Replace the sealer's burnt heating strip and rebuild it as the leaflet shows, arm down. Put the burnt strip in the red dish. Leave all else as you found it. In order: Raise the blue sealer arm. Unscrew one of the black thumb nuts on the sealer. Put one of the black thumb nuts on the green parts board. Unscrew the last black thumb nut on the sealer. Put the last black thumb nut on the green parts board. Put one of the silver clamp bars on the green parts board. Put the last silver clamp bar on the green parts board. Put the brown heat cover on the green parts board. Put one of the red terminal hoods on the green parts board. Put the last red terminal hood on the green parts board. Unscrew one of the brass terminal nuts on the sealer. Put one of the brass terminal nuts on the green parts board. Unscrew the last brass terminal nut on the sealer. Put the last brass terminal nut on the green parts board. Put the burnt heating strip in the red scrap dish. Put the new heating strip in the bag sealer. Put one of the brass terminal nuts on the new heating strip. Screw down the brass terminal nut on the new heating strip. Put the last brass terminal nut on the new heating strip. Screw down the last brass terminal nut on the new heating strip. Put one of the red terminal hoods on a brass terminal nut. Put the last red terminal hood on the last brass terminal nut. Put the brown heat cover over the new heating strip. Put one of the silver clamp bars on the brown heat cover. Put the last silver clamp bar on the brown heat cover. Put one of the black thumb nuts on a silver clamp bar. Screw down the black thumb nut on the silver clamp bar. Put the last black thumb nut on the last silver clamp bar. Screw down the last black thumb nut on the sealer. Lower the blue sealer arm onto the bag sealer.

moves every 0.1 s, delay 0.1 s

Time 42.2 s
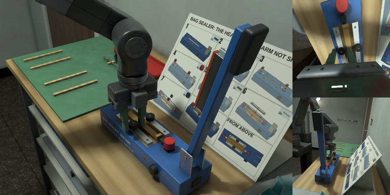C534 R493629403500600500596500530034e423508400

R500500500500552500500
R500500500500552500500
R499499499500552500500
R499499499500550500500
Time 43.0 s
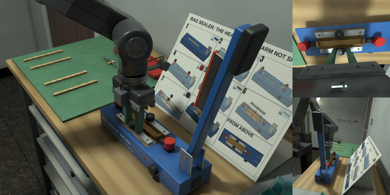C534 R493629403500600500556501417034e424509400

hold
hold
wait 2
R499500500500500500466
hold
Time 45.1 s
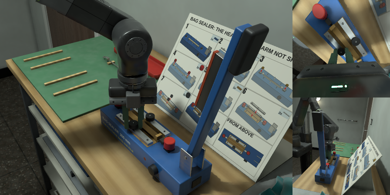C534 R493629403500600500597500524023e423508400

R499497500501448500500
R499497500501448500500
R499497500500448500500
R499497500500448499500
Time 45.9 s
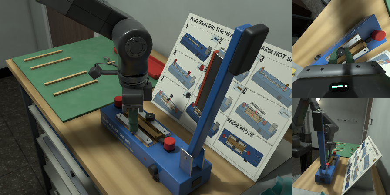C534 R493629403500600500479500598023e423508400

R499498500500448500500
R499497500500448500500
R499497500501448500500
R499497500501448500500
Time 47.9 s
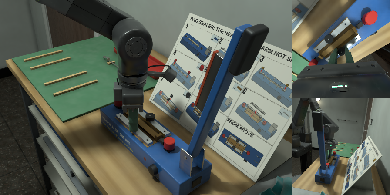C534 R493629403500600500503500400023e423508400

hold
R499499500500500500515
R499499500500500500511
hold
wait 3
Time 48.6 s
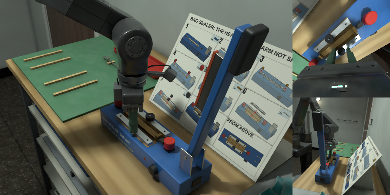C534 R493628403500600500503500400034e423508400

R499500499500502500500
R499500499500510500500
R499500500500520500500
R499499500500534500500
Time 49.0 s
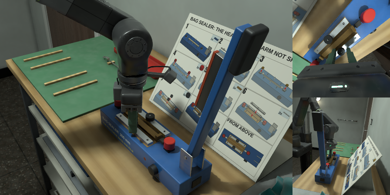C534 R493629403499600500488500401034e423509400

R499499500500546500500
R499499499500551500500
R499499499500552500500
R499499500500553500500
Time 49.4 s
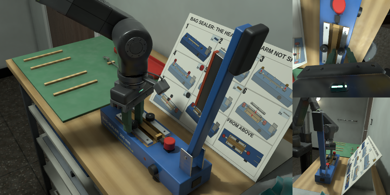C534 R493628403500600501426500433034e423508400

R499499500500553500500
R500500500500552500500
R500500500500552500500
R499499500500552500500
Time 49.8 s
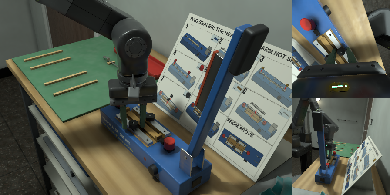C534 R493629403500600501400500505034e423508400

R499499499500553500500
R499499499500553501500
R499500500500552501500
R499500500500552500500
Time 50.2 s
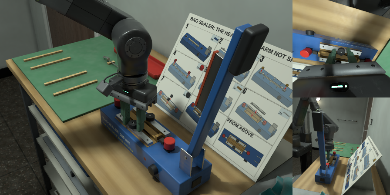C534 R493629403500600501432499574034e423508400

R499499500500552500500
R499499499500553500500
R499499499500553500500
R499499500500552500500
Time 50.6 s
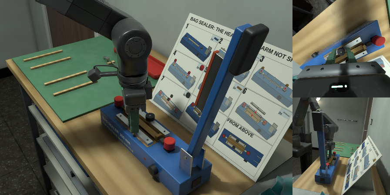C534 R493629403500600500504500600034e423508400

R499499500500552500500
R500500500500552500500
R499500500500552500500
R499499500500553500500
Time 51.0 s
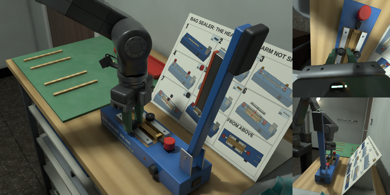C534 R493629403500600500572500569034e423508401

R499499499501553500500
R499499499501552500500
R499499499500552500500
R499499500500552500500
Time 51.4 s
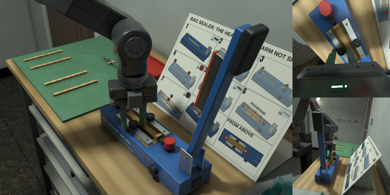C534 R493628403500600500600500498034e423508400

R499500500500553500500
R499500499500553500500
R499499499500550500500
R499499500500538500500
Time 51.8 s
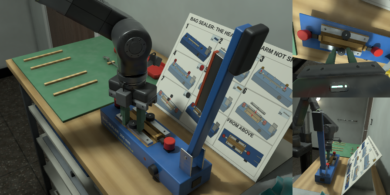C534 R493629403500600500571500429034e423508400

R499500500500525500500
R500500500500512500500
hold
hold
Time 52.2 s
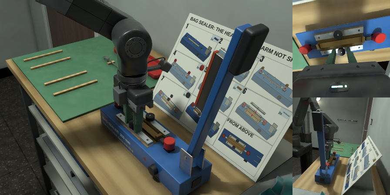C534 R493629403500600500553500415034e423508400

R499499499500500500466
hold
hold
hold
hold
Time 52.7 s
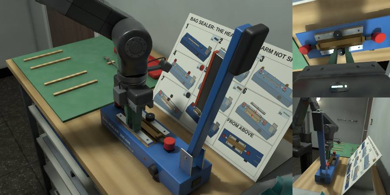C534 R493629403500600500552500415023e423508400

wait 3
R499498500
R499497500500498500500
R499497500500490500500
R499497500500480500500
R499497500500466500500
R499497500500454499500
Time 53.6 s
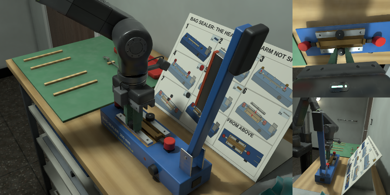C534 R493629403500600501569501428023e423508400

R499497500500449499500
R499497500500448500500
R499497500500448500500
R499497500500448499500
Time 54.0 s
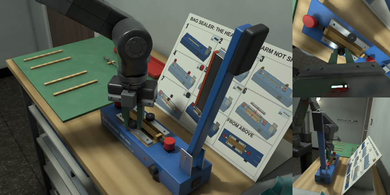C534 R493628403500600500600501494023e423508400

R499497500500448499500
R499497500500448500500
R499497500500448500500
R499497500501448500500
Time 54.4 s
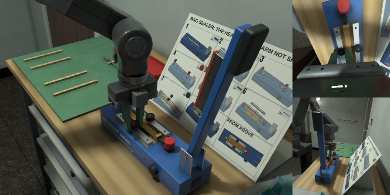C534 R493628403500600500575500566023e423508400

R499497500501448500500
R499497500500448500500
R499497500500448499500
R499497500500448499500
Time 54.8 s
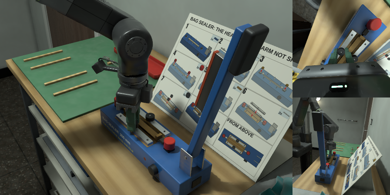C534 R493628403499600500508500600023e423508400

R499497500501447500500
R499497500501447500500
R499497500500448500500
R499497500500448500500
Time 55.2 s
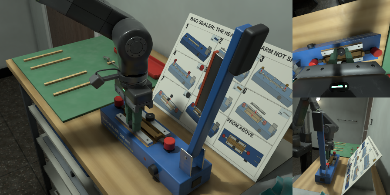C534 R493628403500600500436500577023e423508400

R499497500501448499500
R499497500501448499500
R499498500500448500500
R499498500500448500500
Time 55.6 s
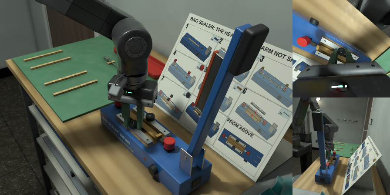C534 R493628403500600500401500510023e423508400

R499497500500448500500
R499497500500448500500
R499497500500448500500
R499497500500448500500
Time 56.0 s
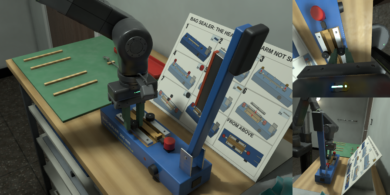C534 R493628403500600500421500438023e423508400

R499497500501448500500
R499497500501450500500
R499498500501461499500
R499498500501475499500
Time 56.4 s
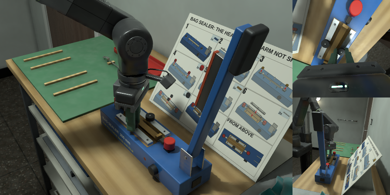C534 R493628403499600500484500401023e423508400

R500498500500486500500
R500498500500493500500
R500498500500497500500
hold
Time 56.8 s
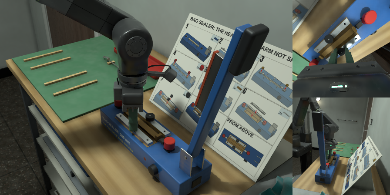C534 R493628403499600500503500400023e423508400

hold
hold
R500499499500501499515
R500499499500501499511
hold
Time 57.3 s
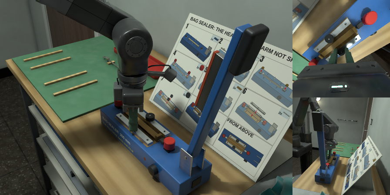C534 R493628403500600500503500400023e423508400

R500499500500500500500
hold
hold
R498500499500502500500
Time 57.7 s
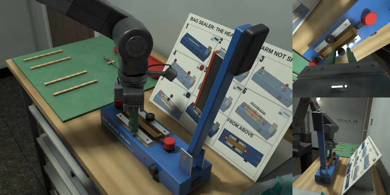C534 R493628403500600500503500400034e423508400

R498500499500510500500
R499500499500521500500
R499499500500535500500
R499499500500546500500
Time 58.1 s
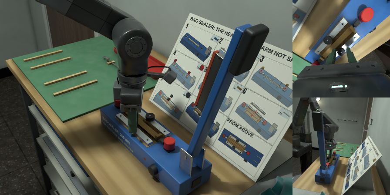C534 R493628403500600500481500402034e423508400

R499499500500551500500
R499500499500552500500
R499500499500552500500
R499499500500552500500
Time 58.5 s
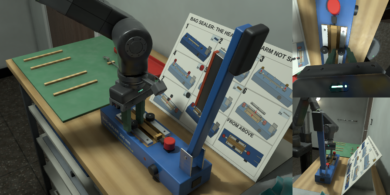C534 R493628403500600500419500441034e423508400

R499499500500553500500
R499499500500553500500
R499499499500552501500
R499499499500552501500
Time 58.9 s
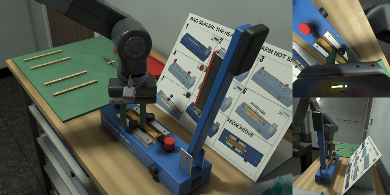C534 R493628403500600500401500515034e423508400

R500500499500552500500
R499500500500552500500
R499500500500553500500
R499499500500553500500
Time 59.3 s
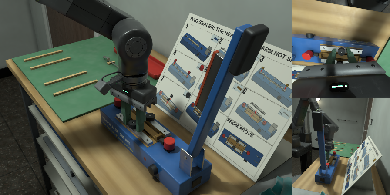C534 R493628403500600500440500580034e423508400

R499499500500552500500
R499499500500552500500
R499499499500552500500
R499499499500553500500
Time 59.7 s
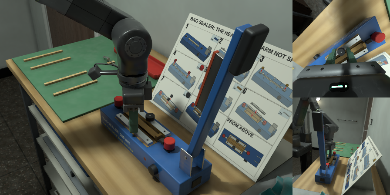C534 R493628403500600500513500599034e423508400

R499499500500553500500
R499500500500552500500
R499500500500552500500
R499499499501552500500
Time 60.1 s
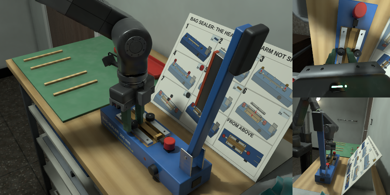C534 R493628403500600500579500561034e423508400

R499499499501552500500
R499499499500553500500
R499500500500553500500
R499499500500552500500
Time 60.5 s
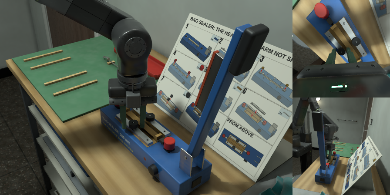C534 R493628403500600500599500488034e423508400

R499499500500552500500
R500499500500550500500
R500500500500539500500
R499500499500525500500
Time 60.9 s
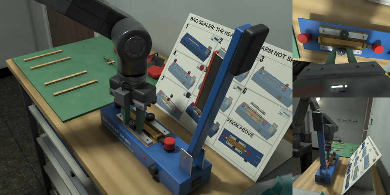C534 R493628403500600501565500424034e423508400

R499499499500512500500
hold
R499499500
R499500500500500500466
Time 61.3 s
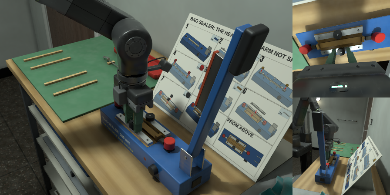C534 R493628403500600501552501415034e423508400

hold
hold
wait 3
R499498500
R499497500500498500500
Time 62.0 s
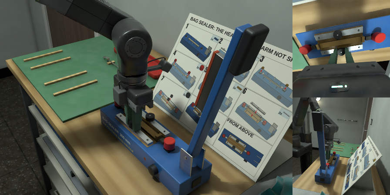C534 R493628403500600500552500415023e423508400

R499496500500490500500
R499496500500479500500
R499496500500466500500
R499496500500455500500
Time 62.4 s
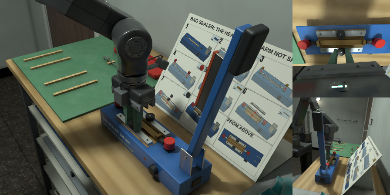C534 R493628403500600500575500434023e423508400

R499496500500449500500
R499496500500448500500
R499496500500448500500
R499496500501448499500
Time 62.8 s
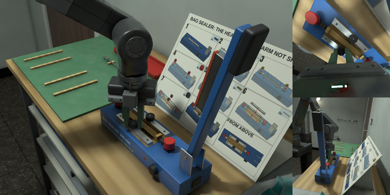C534 R493628403499600500600501504023e423508400

R499496500501448499500
R499496500500448500500
R499496500500447500500
R499496500500447499500
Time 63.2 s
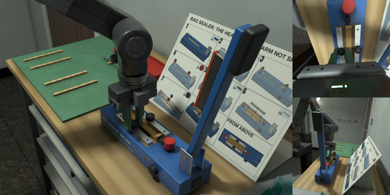C534 R493628403499600500569500573023e423508400

R499496500500448499500
R499496500500448500500
R499497500500448500500
R499497500500448500500
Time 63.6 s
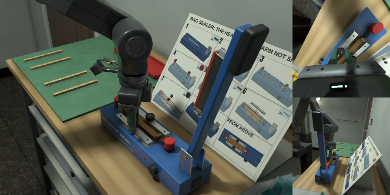C534 R493628403500600500498500600023e423508400

R499497499501448500500
R499497499501448500500
R499497499500448500500
R499497500500448499500
